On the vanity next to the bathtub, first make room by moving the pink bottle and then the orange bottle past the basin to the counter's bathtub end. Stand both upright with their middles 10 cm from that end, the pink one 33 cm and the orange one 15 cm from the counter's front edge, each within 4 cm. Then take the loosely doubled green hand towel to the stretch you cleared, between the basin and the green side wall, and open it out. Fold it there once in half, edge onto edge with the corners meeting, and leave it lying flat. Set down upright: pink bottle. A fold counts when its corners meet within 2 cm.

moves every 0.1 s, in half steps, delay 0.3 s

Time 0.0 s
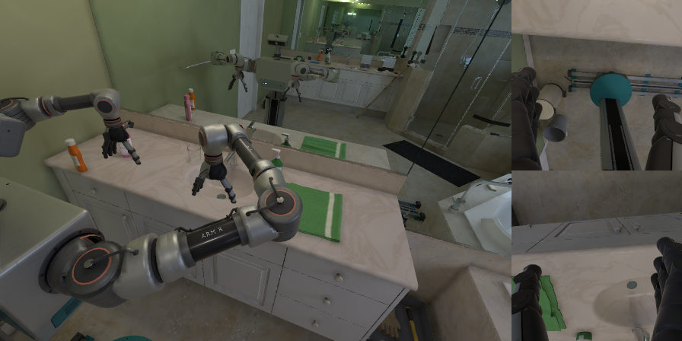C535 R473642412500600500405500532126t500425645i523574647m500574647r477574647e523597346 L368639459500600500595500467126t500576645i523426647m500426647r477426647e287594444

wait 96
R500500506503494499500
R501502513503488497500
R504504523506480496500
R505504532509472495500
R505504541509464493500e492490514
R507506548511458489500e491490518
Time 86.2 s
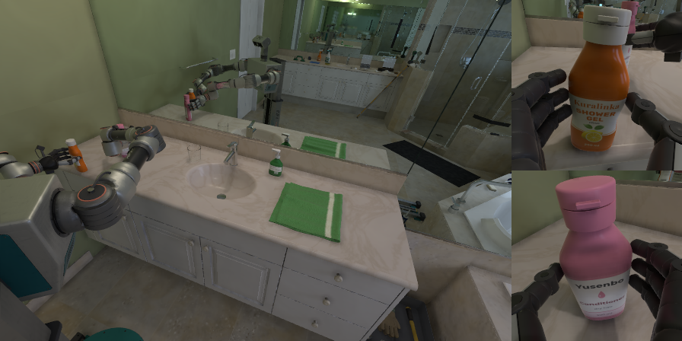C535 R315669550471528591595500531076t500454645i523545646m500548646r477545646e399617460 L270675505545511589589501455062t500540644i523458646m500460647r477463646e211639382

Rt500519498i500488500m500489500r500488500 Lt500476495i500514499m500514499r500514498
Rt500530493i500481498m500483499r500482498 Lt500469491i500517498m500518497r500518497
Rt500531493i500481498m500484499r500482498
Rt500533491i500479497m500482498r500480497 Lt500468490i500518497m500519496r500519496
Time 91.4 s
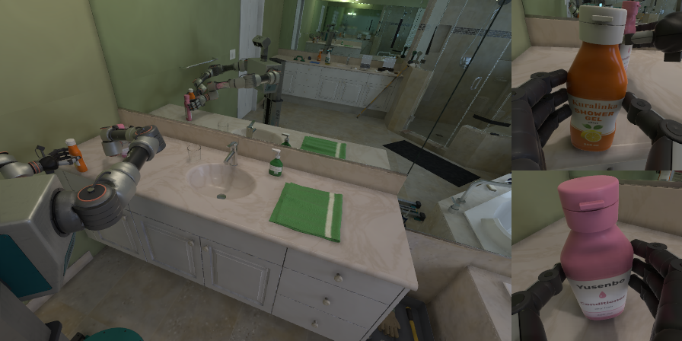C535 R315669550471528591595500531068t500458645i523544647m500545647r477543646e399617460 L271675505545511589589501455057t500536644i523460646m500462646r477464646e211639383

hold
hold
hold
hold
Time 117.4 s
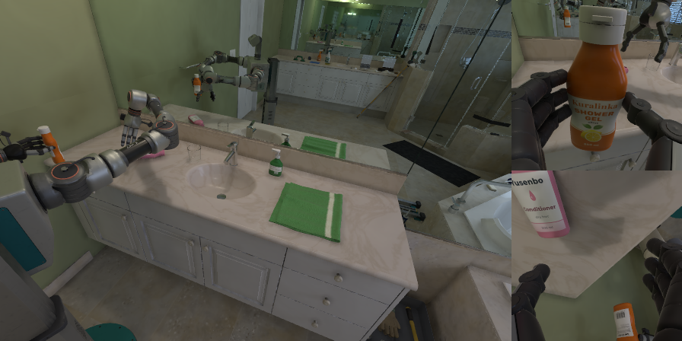C535 R340654526467594490529500404110t500435645i523563646m500563647r477563646e413615470 L266647483554511583584500445057t500536644i523461646m500462646r477465646e206609363

hold
hold
hold
hold
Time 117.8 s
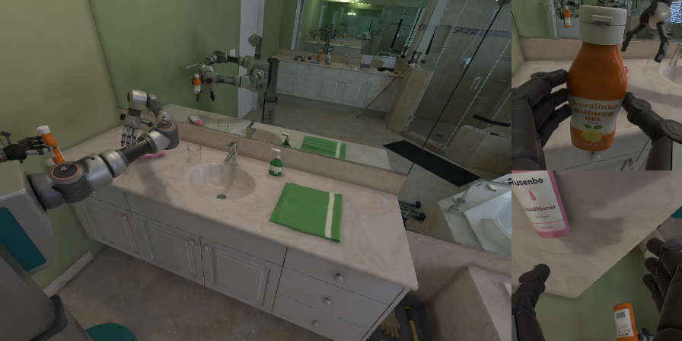C535 R340654526467594490529500404110t500435645i523563646m500563647r477563646e413615470 L266647483554511583584500445057t500536644i523461646m500462646r477465646e206609363

hold
hold
hold
hold
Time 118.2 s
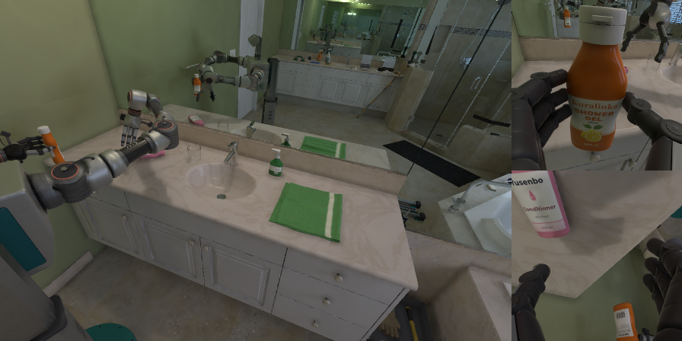C535 R340654526467594490529500404110t500435645i523563646m500563647r477563646e413615470 L266647483554511583584500445057t500536644i523461646m500462646r477465646e206609363

hold
hold
hold
hold
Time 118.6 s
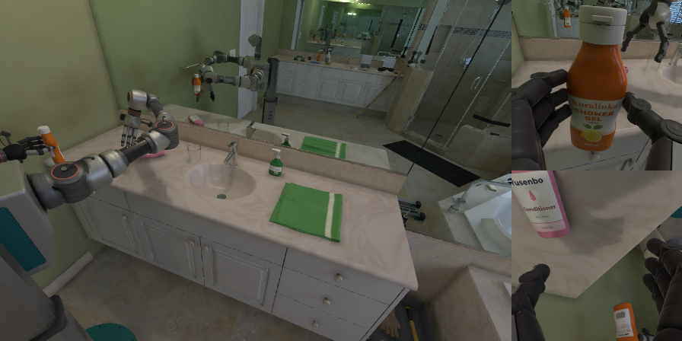C535 R340654526467594490529500404110t500435645i523563646m500563647r477563646e413615470 L266647483554511583584500445057t500536644i523461646m500462646r477465646e206609363

hold
hold
hold
hold
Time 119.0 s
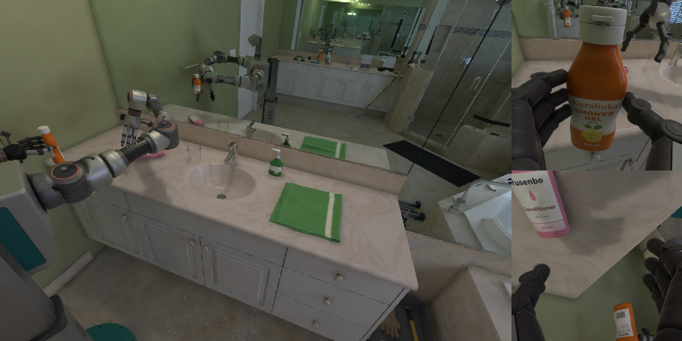C535 R340654526467594490529500404110t500435645i523563646m500563647r477563646e413615470 L266647483554511583584500445057t500536644i523461646m500462646r477465646e206609363

hold
hold
R503512519
R506524539
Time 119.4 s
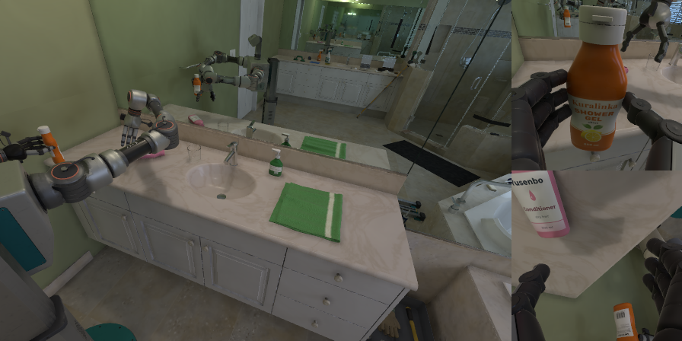C535 R340654526467594490529500404110t500435645i523563646m500563647r477563646e413615470 L266647483554511583584500445057t500536644i523461646m500462646r477465646e206609363

R507538559
R509548576
R509552581
R510554577
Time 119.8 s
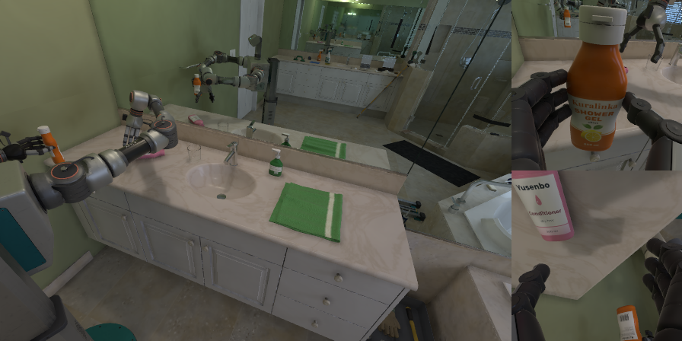C535 R340657530467594490529500404110t500435645i523563646m500563647r477563646e411615472 L266647483554511583584500445057t500536644i523461646m500462646r477465646e206609363

R508556561
R505558543
R503548525
R503534514
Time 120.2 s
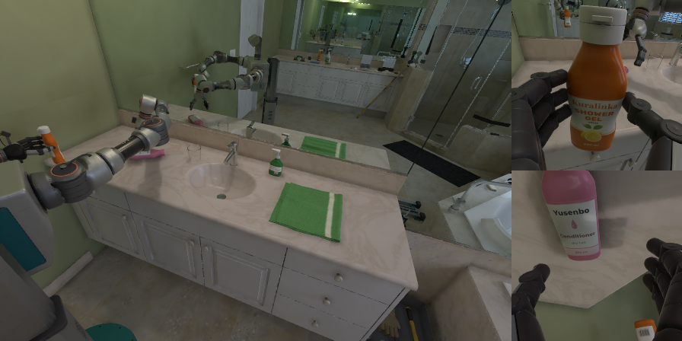C535 R342668547467594489529499404110t500435645i523563646m500563647r477563646e397617478 L266647483554511583584500445057t500536644i523461646m500462646r477465646e206609363

R502516507
hold
hold
R500500500
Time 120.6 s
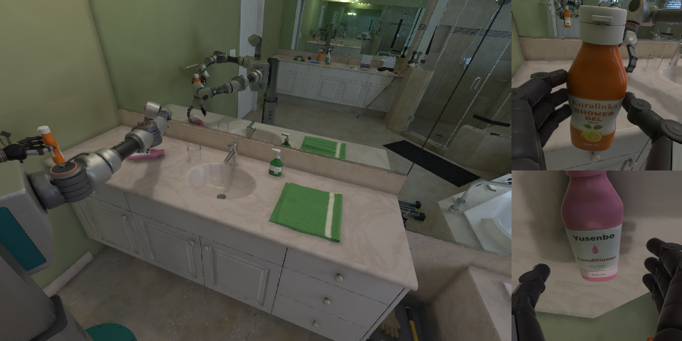C535 R343679554467594490529500404110t500435645i523563646m500563647r477563646e388622481 L266647483554511583584500445057t500536644i523461646m500462646r477465646e206609363

hold
hold
hold
hold
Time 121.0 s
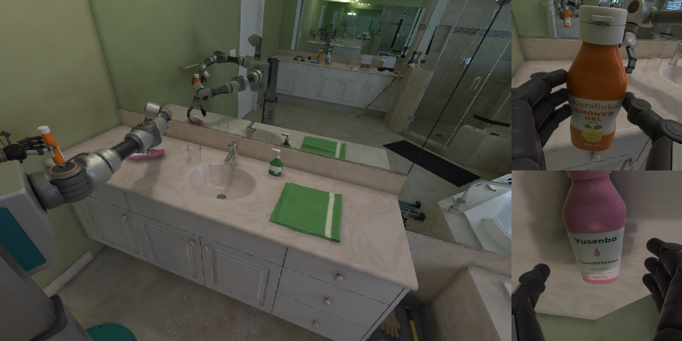C535 R343679554467594490529500404110t500435645i523563646m500563647r477563646e388622481 L266647483554511583584500445057t500536644i523461646m500462646r477465646e206609363

hold
hold
hold
hold
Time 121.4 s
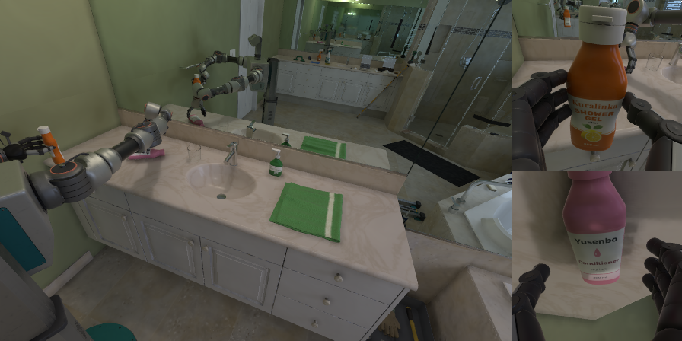C535 R343679554467594490529500404110t500435645i523563646m500563647r477563646e388622481 L266647483554511583584500445057t500536644i523461646m500462646r477465646e206609363

hold
hold
hold
hold
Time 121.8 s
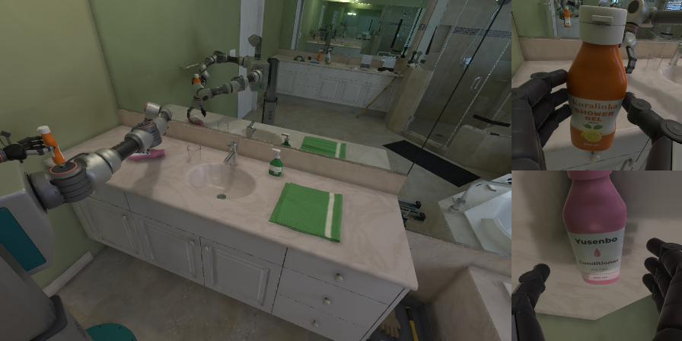C535 R343679554467594490529500404110t500435645i523563646m500563647r477563646e388622481 L266647483554511583584500445057t500536644i523461646m500462646r477465646e206609363

hold
hold
hold
R501510498
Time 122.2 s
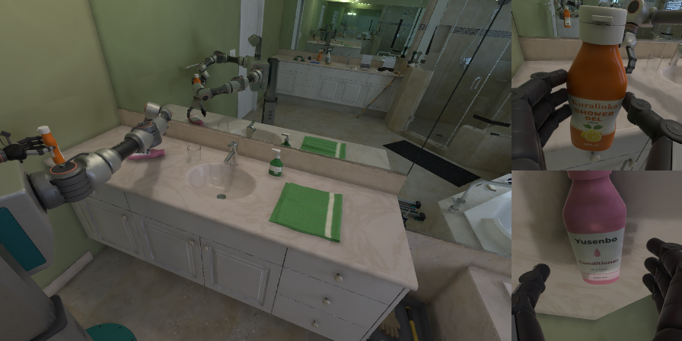C535 R343679554467594490529500404110t500435645i523563646m500563647r477563646e388622481 L266647483554511583584500445057t500536644i523461646m500462646r477465646e206609363

R501520498
R500532500501498498500
R500540500
R500534500500498500500
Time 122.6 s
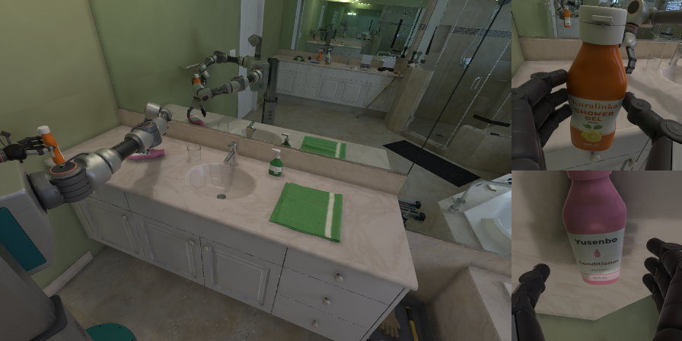C535 R343680554467594490529500404110t500435645i523563646m500563647r477563646e388623481 L266647483554511583584500445057t500536644i523461646m500462646r477465646e206609363

R500524500
R500512500
R501504498
hold
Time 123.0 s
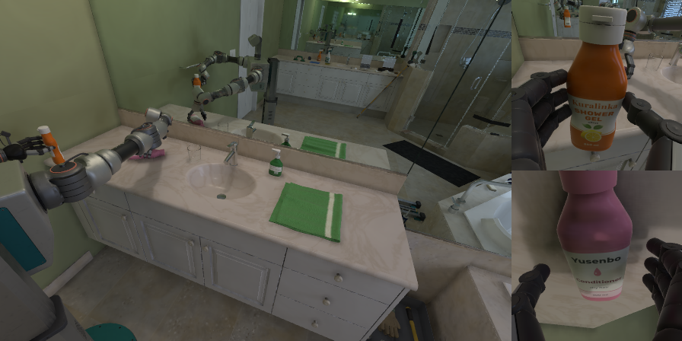C535 R343688554468594490530500405110t500435645i523563646m500563647r477563646e386627481 L266647483554511583584500445057t500536644i523461646m500462646r477465646e206609363

hold
hold
hold
hold
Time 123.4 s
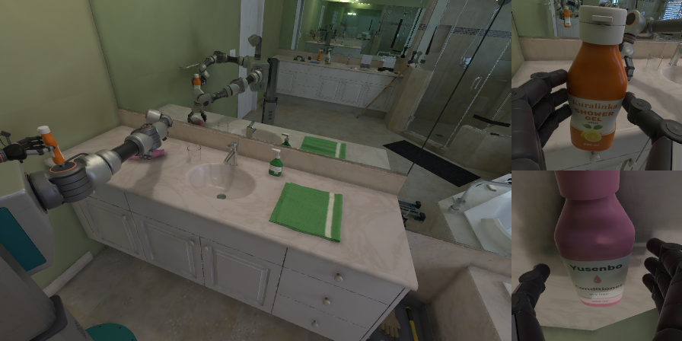C535 R343690554468594490530500405110t500435645i523563646m500563647r477563646e387627481 L266647483554511583584500445057t500536644i523461646m500462646r477465646e206609363

hold
R500500500
R498504499500498500500
R498508499
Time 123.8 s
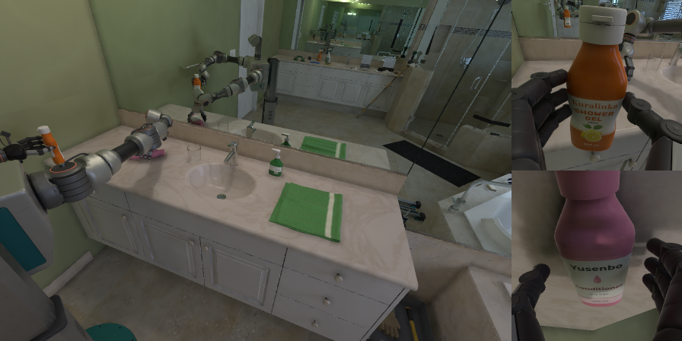C535 R343690554468594490530500405110t500435645i523563646m500563647r477563646e387627481 L266647483554511583584500445057t500536644i523461646m500462646r477465646e206609363

R500510500
R500510500
R500510500
R500510500
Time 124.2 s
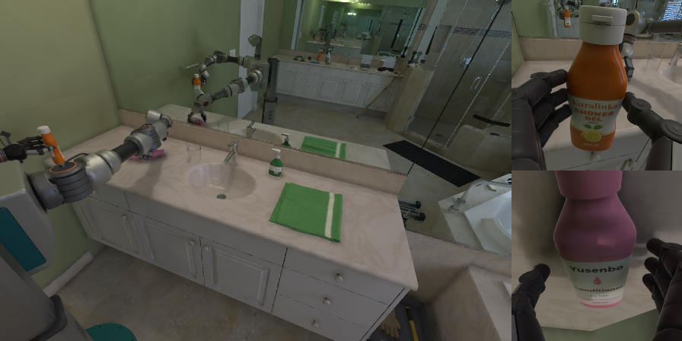C535 R343690554468594489531500405110t500435645i523563646m500563647r477563646e386627481 L266647483554511583584500445057t500536644i523461646m500462646r477465646e206609363

R500510500
R500508500
R500510500
R500514500
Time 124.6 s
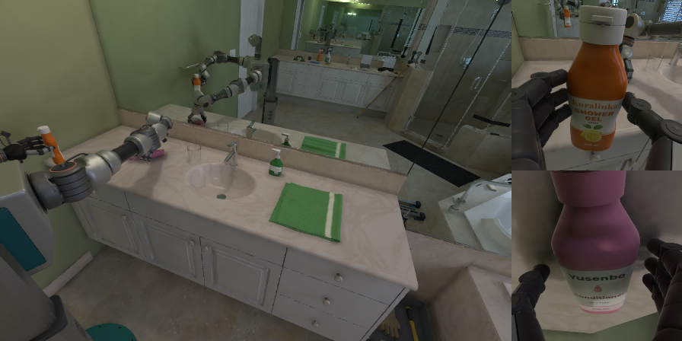C535 R343693554468594489531500405110t500435645i523563646m500563647r477563646e385629481 L266647483554511583584500445057t500536644i523461646m500462646r477465646e206609363

R500500500
Ri500501501
hold
hold
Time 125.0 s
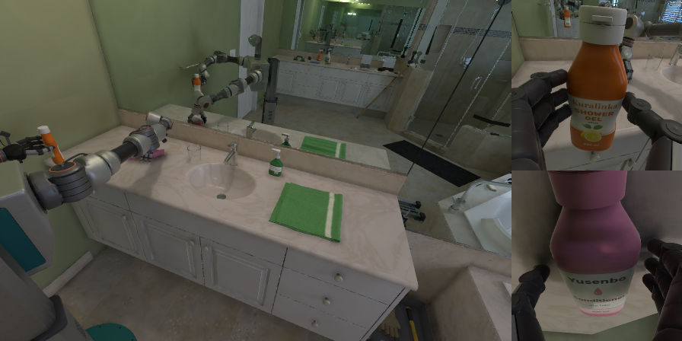C535 R343693554468594489531499405110t500435645i523562646m500563647r477563646e384629481 L266647483554511583584500445057t500536644i523461646m500462646r477465646e206609363

hold
hold
R502498501
R502494501
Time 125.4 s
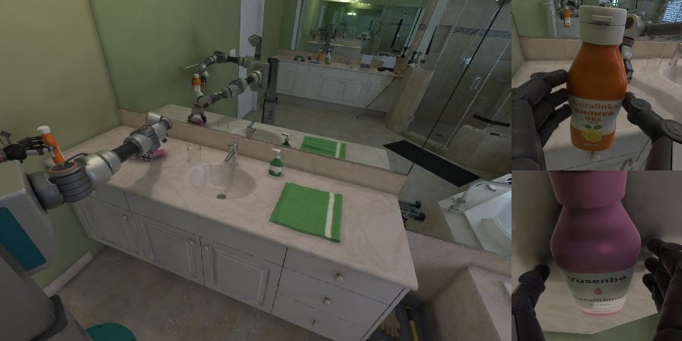C535 R343693554468594489531500405110t500435645i523563647m500563647r477563646e385629481 L266647483554511583584500445057t500536644i523461646m500462646r477465646e206609363

R500494500
hold
hold
hold
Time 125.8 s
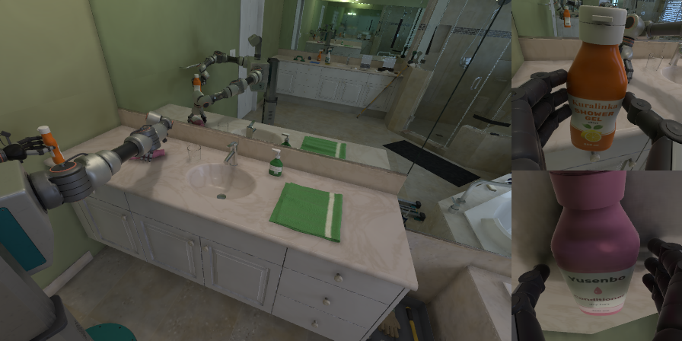C535 R343693554468594489531500405110t500435645i523563647m500563647r477563646e386628481 L266647483554511583584500445057t500536644i523461646m500462646r477465646e206609363

hold
hold
hold
hold
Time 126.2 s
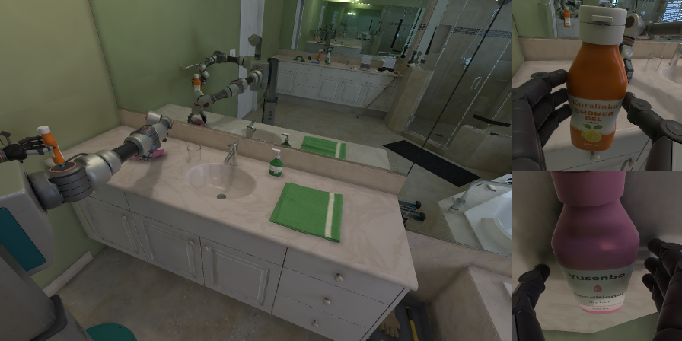C535 R343692554468594490531500405110t500435645i523563647m500563647r477563646e386628481 L266647483554511583584500445057t500536644i523461646m500462646r477465646e206609363

hold
hold
hold
hold
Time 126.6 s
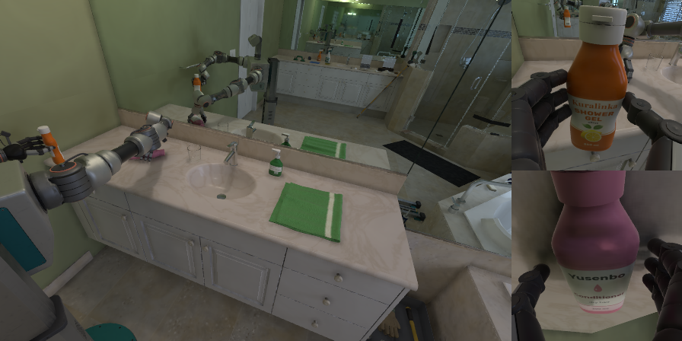C535 R343692554468594490531500405110t500435645i523563647m500563647r477563646e386628481 L266647483554511583584500445057t500536644i523461646m500462646r477465646e206609363

hold
hold
hold
hold
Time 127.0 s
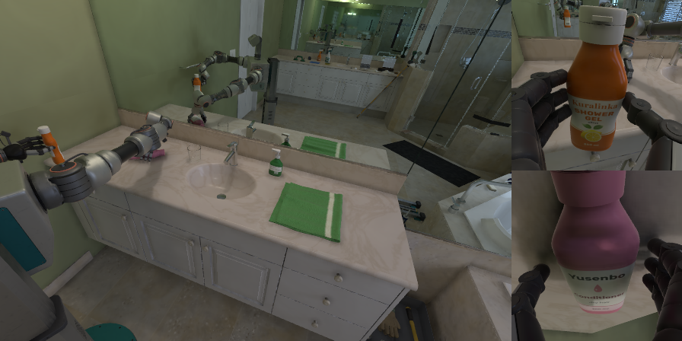C535 R343692554468594490531500405110t500435645i523563647m500563647r477563646e386628481 L266647483554511583584500445057t500536644i523461646m500462646r477465646e206609363

hold
hold
hold
hold
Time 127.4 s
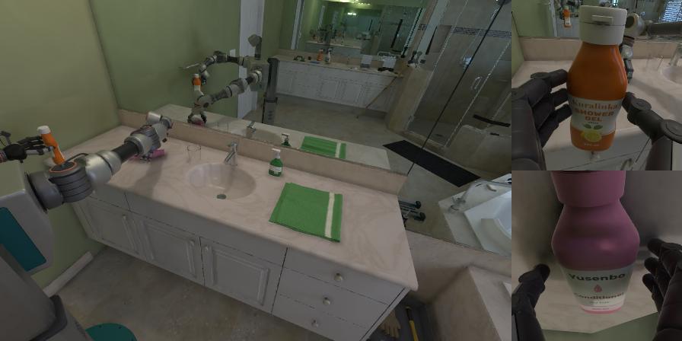C535 R343692554468594490531500405110t500435645i523563647m500563647r477563646e386628481 L266647483554511583584500445057t500536644i523461646m500462646r477465646e206609363

hold
hold
hold
hold
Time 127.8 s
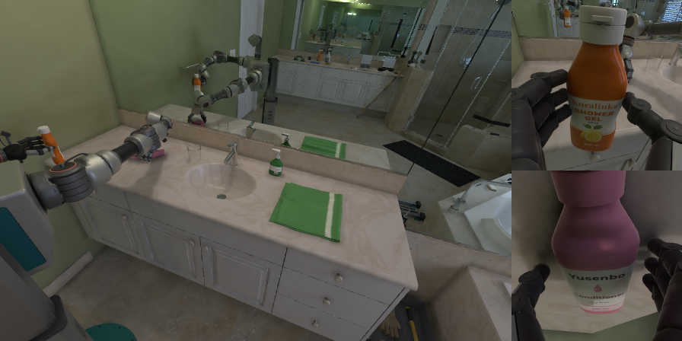C535 R343692554468594490531500405110t500435645i523563647m500563647r477563646e386628481 L266647483554511583584500445057t500536644i523461646m500462646r477465646e206609363

hold
hold
hold
hold
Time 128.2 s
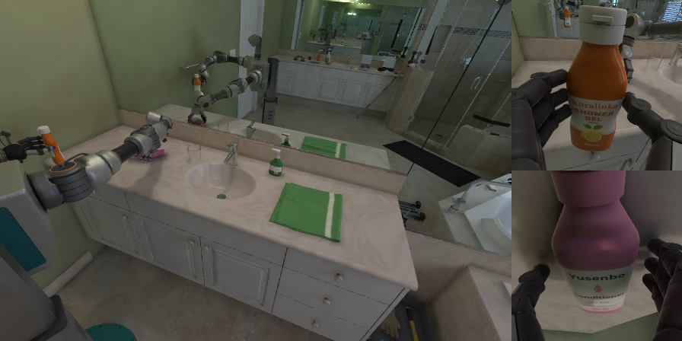C535 R343692554468594490531500405110t500435645i523563647m500563647r477563646e386628481 L266647483554511583584500445057t500536644i523461646m500462646r477465646e206609363

hold
hold
hold
hold
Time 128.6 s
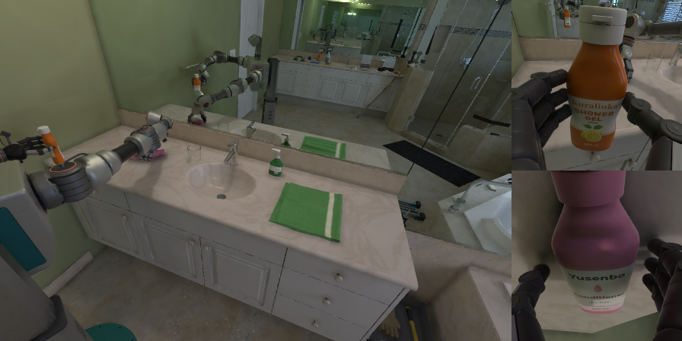C535 R343692554468594490531500405110t500435645i523563647m500563647r477563646e386628481 L266647483554511583584500445057t500536644i523461646m500462646r477465646e206609363

hold
hold
hold
hold
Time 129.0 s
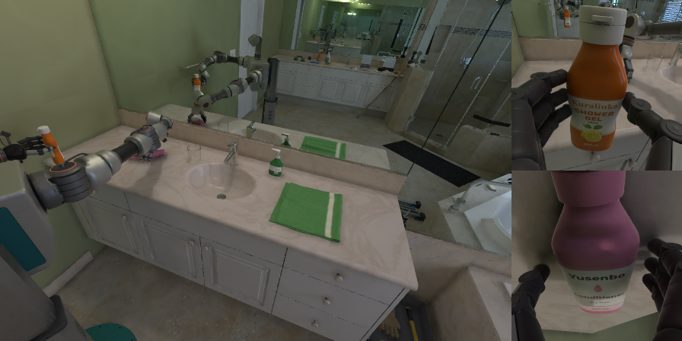C535 R343692554468594490531500405110t500435645i523563647m500563647r477563646e386628481 L266647483554511583584500445057t500536644i523461646m500462646r477465646e206609363

hold
hold
hold
hold
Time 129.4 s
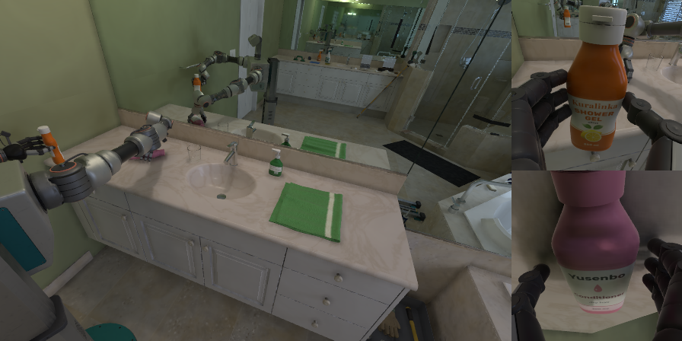C535 R343692554468594490531500405110t500435645i523563647m500563647r477563646e386628481 L266647483554511583584500445057t500536644i523461646m500462646r477465646e206609363

hold
hold
hold
hold
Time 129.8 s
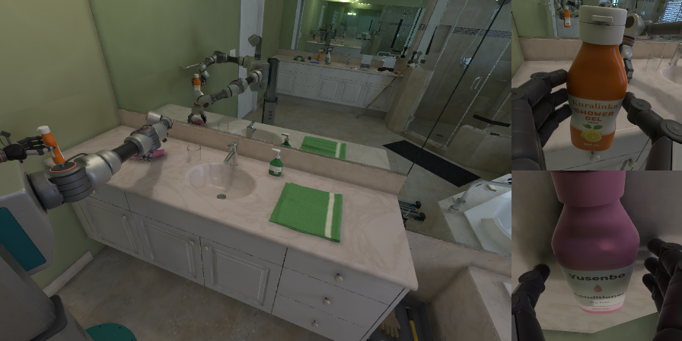C535 R343692554468594490531500405110t500435645i523563647m500563647r477563646e386628481 L266647483554511583584500445057t500536644i523461646m500462646r477465646e206609363

hold
hold
hold
hold
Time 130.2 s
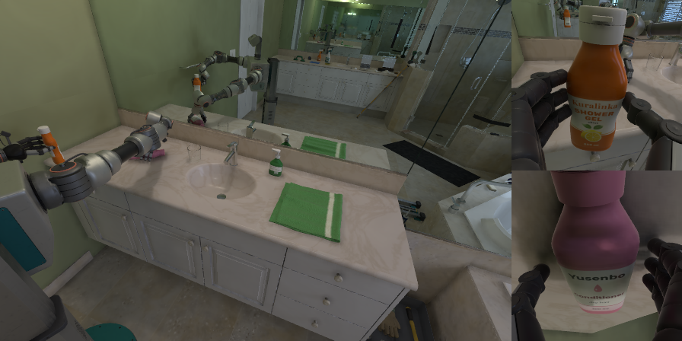C535 R343692554468594490531500405110t500435645i523563647m500563647r477563646e386628481 L266647483554511583584500445057t500536644i523461646m500462646r477465646e206609363

hold
hold
hold
hold
